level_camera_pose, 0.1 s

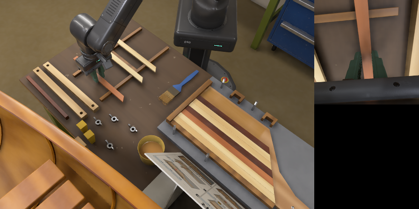R -194 821 623, 0 100 0, -69 0 -72, 18. Base. Camera 846, 2 85 53, 100 -2 0
R452705406500600500431500428018 B500500500

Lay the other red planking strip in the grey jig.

R452705406500600500431500428000
